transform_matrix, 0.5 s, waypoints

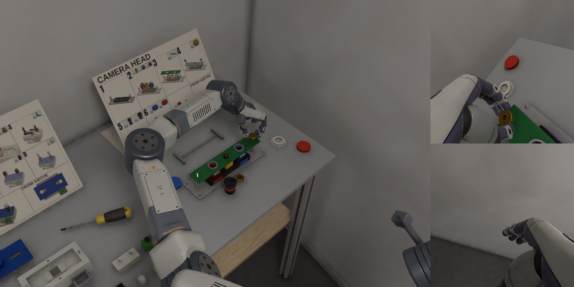R 519 42 275, 0 0 -100, 100 0 0, 96, tips 15 -12 123, 21 106 124, 4 106 125, -13 107 122, -28 104 102. L 409 739 82, 0 0 -100, -100 -6 0, 18, tips 15 -30 124, 24 -63 125, 7 -63 125, -10 -43 56, -22 -42 51. Base. Camera -17 -206 1097, 21 67 -72, 95 -30 0
right matrix: 0.001 1.000 0.000 0.519 1.000 -0.001 0.001 0.042 0.001 0.000 -1.000 0.275; gripper: 0.096; thumb: 0.015 -0.012 0.123; index: 0.021 0.106 0.124; middle: 0.004 0.106 0.125; ring: -0.013 0.107 0.122; little: -0.028 0.104 0.102
left matrix: 0.062 -0.998 0.003 0.409 -0.998 -0.062 -0.001 0.739 0.001 -0.003 -1.000 0.082; gripper: 0.018; thumb: 0.015 -0.030 0.124; index: 0.024 -0.063 0.125; middle: 0.007 -0.063 0.125; ring: -0.010 -0.043 0.056; little: -0.022 -0.042 0.051
base: 0.000 0.000 0.000

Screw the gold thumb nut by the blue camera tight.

right matrix: 0.001 1.000 0.000 0.519 1.000 -0.001 0.000 0.042 0.000 0.000 -1.000 0.275
left matrix: -0.528 -0.849 0.002 0.409 -0.849 0.528 0.002 0.739 -0.003 0.000 -1.000 0.082; gripper: 0.003; thumb: 0.015 -0.045 0.120; index: 0.023 -0.058 0.124; middle: 0.006 -0.058 0.122; little: -0.021 -0.041 0.052
